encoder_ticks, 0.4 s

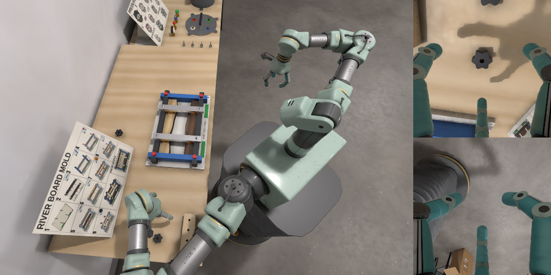R joints 119 76 -108 131 -116 113 -56, 334 -354 170, 0 0 -100, -29 -96 0, 64, tips 0 -40 147, 35 20 147, -35 20 146. L joints 69 105 -82 135 -122 93 92, 230 466 68, 0 0 -100, 0 100 0, 123, tips 0 70 149, 60 -35 149, -60 -35 150. Torso joints 374. Base. Camera 6 358 1002, 34 -27 -90, -65 -76 -1
3402,2912,816,3541,734,3337,1410,64,0,-40,147,35,20,147,-35,20,146,2836,3245,1118,3581,655,3105,3100,123,0,70,149,60,-35,149,-60,-35,150,374,0,0,2048

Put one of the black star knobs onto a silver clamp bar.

3402,2912,816,3541,734,3337,1410,64,0,-41,146,35,20,147,-35,20,147,2822,3237,1080,3575,639,3056,3127,105,0,59,147,51,-29,146,-52,-30,146,374,0,0,2048
